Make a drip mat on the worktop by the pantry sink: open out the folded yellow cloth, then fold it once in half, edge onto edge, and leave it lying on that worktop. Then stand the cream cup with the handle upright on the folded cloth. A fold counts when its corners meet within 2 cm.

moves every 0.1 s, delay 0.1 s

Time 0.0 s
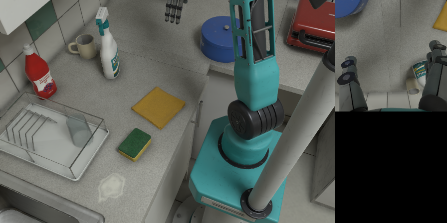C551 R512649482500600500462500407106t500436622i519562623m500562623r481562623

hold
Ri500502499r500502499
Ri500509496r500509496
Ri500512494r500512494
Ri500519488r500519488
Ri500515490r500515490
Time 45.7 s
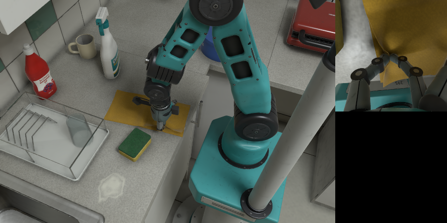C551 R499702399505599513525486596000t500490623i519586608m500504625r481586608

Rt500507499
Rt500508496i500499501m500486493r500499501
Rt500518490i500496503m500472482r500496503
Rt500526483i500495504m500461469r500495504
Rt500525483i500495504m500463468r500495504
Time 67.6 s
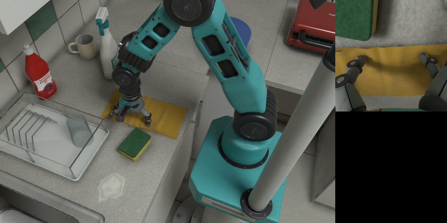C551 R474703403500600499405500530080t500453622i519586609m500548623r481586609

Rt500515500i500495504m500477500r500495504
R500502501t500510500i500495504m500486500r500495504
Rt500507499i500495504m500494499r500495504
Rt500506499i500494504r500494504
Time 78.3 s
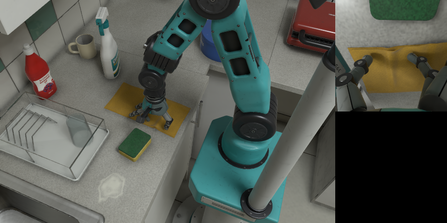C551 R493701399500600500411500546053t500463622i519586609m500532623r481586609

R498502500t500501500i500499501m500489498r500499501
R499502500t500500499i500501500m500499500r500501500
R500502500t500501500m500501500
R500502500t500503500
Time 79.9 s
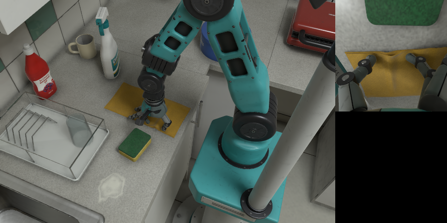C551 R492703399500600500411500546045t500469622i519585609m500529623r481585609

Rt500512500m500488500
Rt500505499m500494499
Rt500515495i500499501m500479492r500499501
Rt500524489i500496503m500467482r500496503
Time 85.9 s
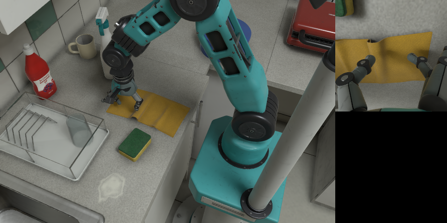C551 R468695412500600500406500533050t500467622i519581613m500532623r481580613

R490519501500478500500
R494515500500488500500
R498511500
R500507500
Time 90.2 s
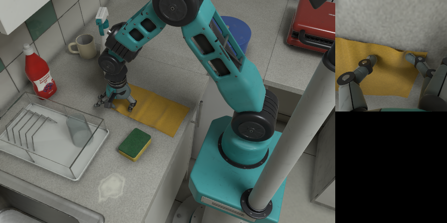C551 R462703417497600501402497522043t500471622i519585610m500528623r481585609

Rt500510498i500499500m500485496r500499501
R502500500t500519494i500497503m500472489r500496503
Rt500521493i500494505m500471488r500493505
R500500500t500512497i500494505m500486496r500495504
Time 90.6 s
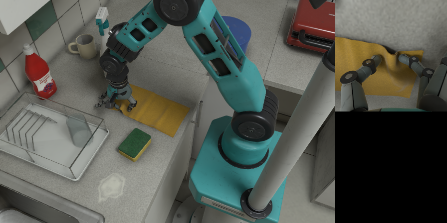C551 R463703416497600501402497522018t500480620i519584611m500513620r481585610

Rt500505500i500494505m500500502r500495504
Rt500502501i500495504m500502503r500494504
Rt500501501m500503503
Rt500500501i500499500m500504503r500494504
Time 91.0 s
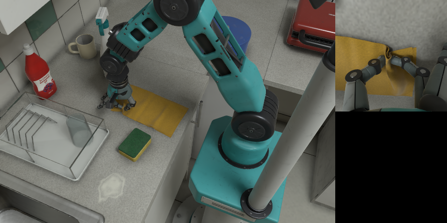C551 R463703416497600501402497522003t500488619i519577616m500505618r481578615

Ri500502499
Rt500499501i500504497m500503502r500499500
Rt500499501i500506495r500503498
Ri500507495m500502501r500505497
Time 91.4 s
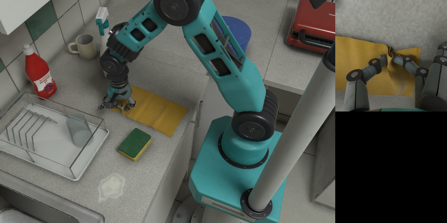C551 R463703416497600501402497522007t500487620i519575617m500509621r481572619

Rt500498501m500503501r500507496
R500499500t500496501m500506501r500508494
Rt500495501i500503497m500507501r500508494
Ri500503497r500504497
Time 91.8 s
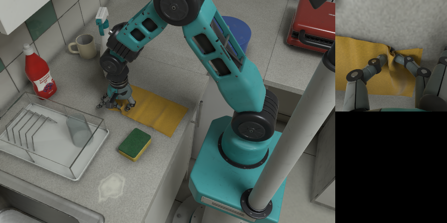C551 R463703416497600501402497522012t500485621i519581613m500512623r481581613

Ri500503497
Rt500498500i500503497r500503497
Rm500501500
Rr500502498
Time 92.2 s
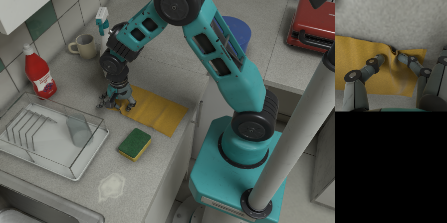C551 R463703416497600501402497522020t500482622i519580613m500517623r481584610

hold
R500497500
R500489500
R498482501
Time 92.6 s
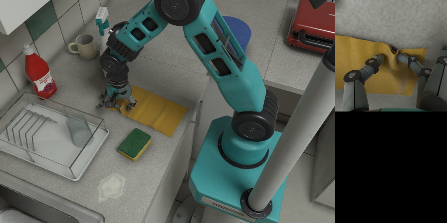C551 R463702416497600501402497522022t500481622i519580614m500518623r481586609

R492484503500502499500
R486488506499504498500
R483494508499504497500
R483498508500504498500
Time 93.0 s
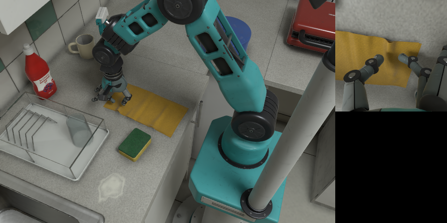C551 R459695418499600500403499525022t500481622i519580614m500518623r481586609

R489500505500503499500
hold
hold
R499502500i500506495m500499500
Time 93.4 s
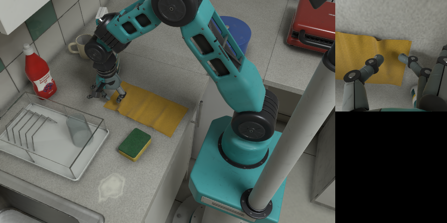C551 R455695420501600500404501529022t500481622i519580614m500518623r481586609

R493507502500499500500t500503500m500497500
R487512503500497500500t500504499m500493498r500499501
R486514503500497500500t500501500i500503497m500499500r500501500
R489514502t500502499m500497499
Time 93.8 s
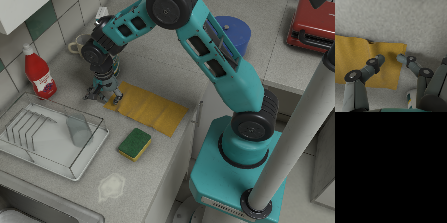C551 R452699421501600500403501526016t500483621i519585610m500514622r481586609

R494513501500499500500t500507498i500499500m500490497r500498502
R498510501t500500501i500502498m500500501r500499500
R500505500t500501500m500498500
Rt500498501i500505495m500505502r500502498
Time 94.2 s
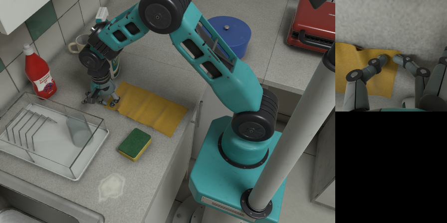C551 R449703421501600500403501525008t500486621i519582612m500509622r481584611

Rt500498501i500503497m500506502r500502498
Ri500503497m500507502r500502498
Rt500497502m500508502r500502498
Rm500508502r500502498
Rr500502498
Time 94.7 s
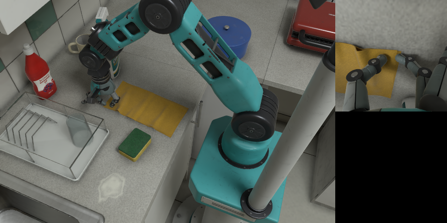C551 R449703421501600500403501525013t500486621i519582612m500513623r481582612

Rr500504496
Rt500496501
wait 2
R501502500500500499500m500502501
R501501500499500498500t500496502
Rt500496502
hold
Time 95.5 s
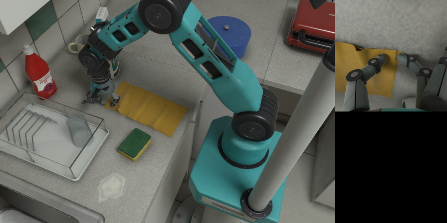C551 R449703421502600499403502525016t500485622i519583612m500516623r481582612

Rt500497501m500501501
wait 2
R501502500t500494500m500504500
R502502499t500489500m500509501
R503502499t500485499m500514500
R504501499t500484499m500515500
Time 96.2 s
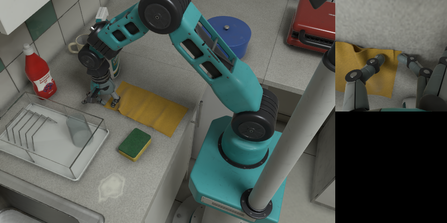C551 R450703421503600499403503525021t500481622i519583612m500517623r481582612

Rt500488499m500514500
R503501499t500495499m500511500
R503501499t500501500m500502500
R503501499501500500500t500512498i500502498m500484497r500503498
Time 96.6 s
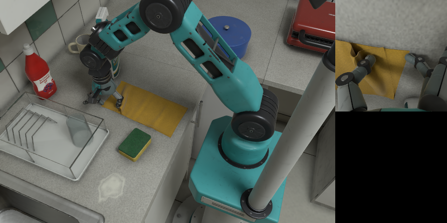C551 R451703421502600499403503525047t500467621i519583612m500529622r481582612

R502501500t500522495i500499500m500468490r500501500
R501501500500500500500t500527491i500497502m500461482r500497502
Rt500497502i500504497m500510504r500503497
Ri500505496m500523509r500503497
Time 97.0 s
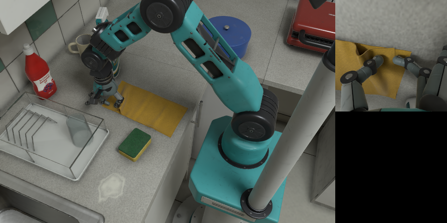C551 R452703421502600500403502525003t500484618i519579615m500502614r481582612

Rr500508493
hold
R500500500t500494501i500503497m500508501r500505495
Ri500503497m500508501r500502498
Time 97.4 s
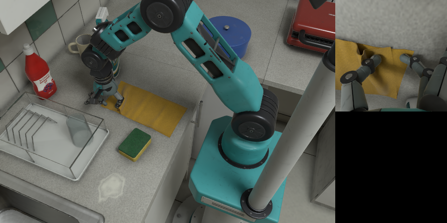C551 R452703421502600500403502525030t500476621i519582612m500520622r481584610

Rt500497500i500503497m500507501
Rt500498500m500506501r500503498
Rt500499500i500505495
Rt500501500r500501499
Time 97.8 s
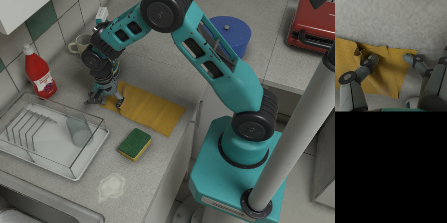C551 R452703421502600500403502525038t500472622i519582612m500525623r481585610

R500499500i500503497m500504501
R500490500i500503497
R501482499500502500500m500502501
R508482497500507500500t500501500m500498500
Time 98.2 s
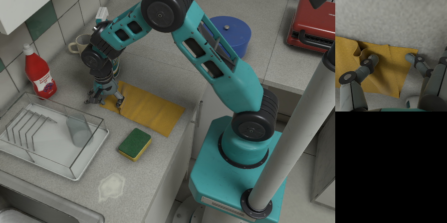C551 R452701421502600500403502525041t500473622i519582612m500529624r481586609

R515488494500512501500m500496500
R518493493501515501500m500496499
R516497494501514501500
R510499496500508500500
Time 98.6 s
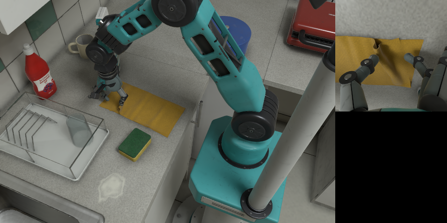C551 R457696419501600500408501540038t500473622i519582612m500526624r481586609

hold
hold
hold
R500506499501491503500
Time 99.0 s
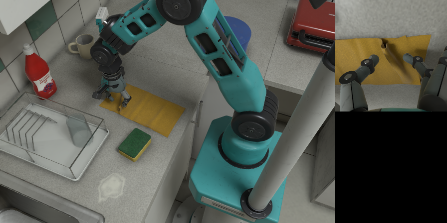C551 R459696418501600500411501546037t500473622i519582612m500525623r481586609

R500511498502484505500
R501514498502488503500
R500514499
R500512500500499501500
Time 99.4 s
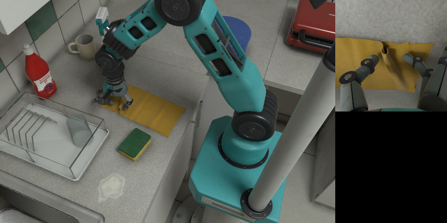C551 R460700417496600502405496532037t500473622i519582612m500525623r481586609

R500508500
R500504500
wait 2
R499502500t500496500m500504500
R497502501t500492500m500507500
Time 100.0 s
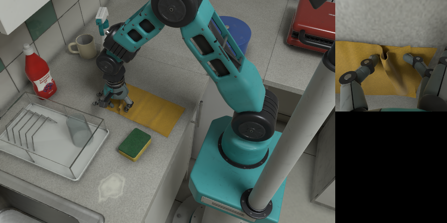C551 R459703417496600502405495531037t500473622i519582612m500525623r481586609

R497502501t500490500m500507500
R497502501t500491500
R497501501t500492500
hold
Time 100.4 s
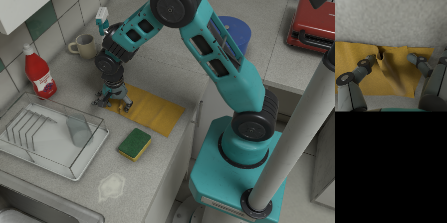C551 R458703417496600502405496531050t500467621i519582612m500531623r481586609

hold
R500501500
Rt500498500
Rt500499500
hold
Rt500501500
Rt500501501
R500498500t500502501
R500496500
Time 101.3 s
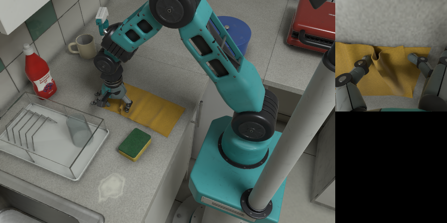C551 R458703418496600502405496531054t500463621i519582612m500532623r481586609

R500496500t500502500
hold
hold
Rt500501500
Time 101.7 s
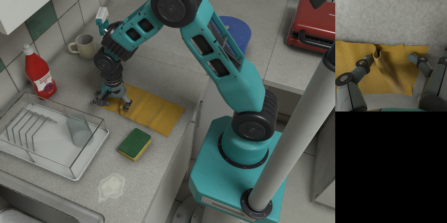C551 R458702418495600502405495531052t500465622i519582612m500532623r481586609

R500500500500500499500t500501500m500498500
R501500500499500498500t500505500m500495500
R503499499498500496500t500508500m500492500
R503499499t500511500m500490500
R503500499t500505500m500495500
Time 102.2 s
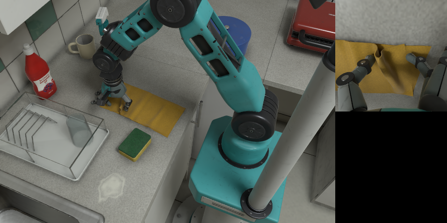C551 R458702417499600500405499531045t500468622i519582612m500528623r481586609

R504500499t500505500m500495500
R504500500t500503499
R503500500t500509498i500502498m500487497r500497502
R503501499t500503500i500504496m500499500r500500499
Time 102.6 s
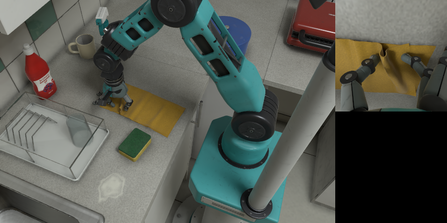C551 R460702417500600500405500531032t500475622i519582612m500522623r481586609

R502502499t500505499i500504497m500494498r500499500
R501502500t500499501i500503497m500505502r500502498
R500503500i500503497m500504501r500500501
R500503500i500502498
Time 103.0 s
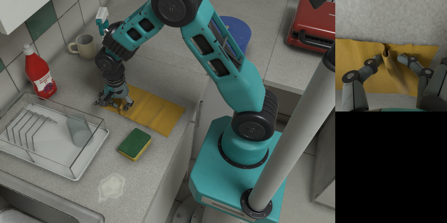C551 R461702417499600500405500531022t500480621i519584611m500516622r481585609

R500502500i500502498r500501500
R500502500
hold
hold
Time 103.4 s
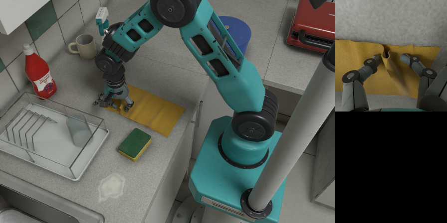C551 R461703417500600500405500531027t500478622i519586609m500520623r481586609

hold
R499501500t500496500m500505501
R497501501t500491500m500510501
R497501501t500489500m500512501
R497501501t500490499m500511500
R497501501t500492500m500510500
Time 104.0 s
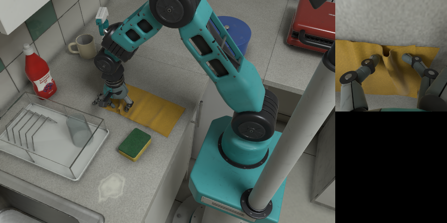C551 R460703417500600500405500531037t500473622i519586608m500524623r481585609

Rt500498500
Rm500502500
Rt500507499i500499502m500489499r500499500
Rt500514498i500497503m500478496r500497502
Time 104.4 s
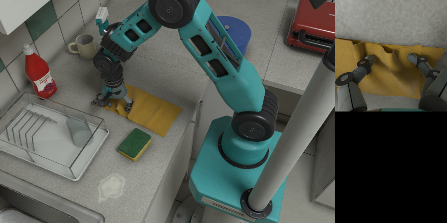C551 R459703417499600500405499531049t500467622i519586608m500532623r481585609

Rt500520495i500495504m500471491r500495504
Rt500515497i500495504m500480494r500495504
Rt500509499i500495504m500493499r500496503
Rt500503501i500495504m500502503
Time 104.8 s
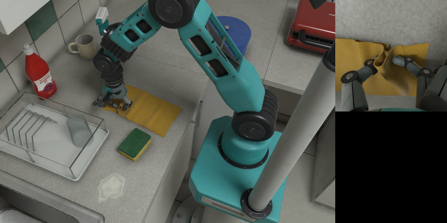C551 R459703417500600500405500531008t500483619i519582612m500506616r481578615

Ri500494504m500503504r500498501
Rt500501501i500494504
Rt500500501i500494504m500502502r500502499
Rt500500501i500496502m500502501r500505496
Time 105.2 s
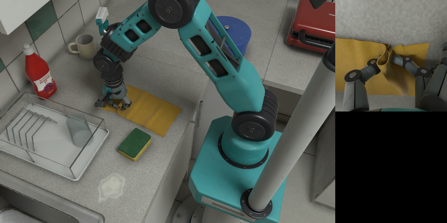C551 R459703417500600500405500531007t500486619i519576617m500508620r481573619

Ri500501499m500502501r500507495
R500499500t500498501i500503498m500503501r500507495
R500498500t500493502i500508495m500509502r500505496
Rt500488502i500510493m500515502r500510492
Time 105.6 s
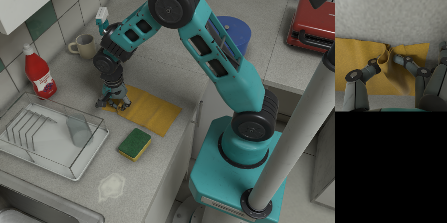C551 R459703417500600500405500531009t500486620i519574618m500510621r481576617

R499499500t500488501i500510492m500515501r500508493
Rt500491500i500507494r500507494
R500500500r500506495
Rr500505496
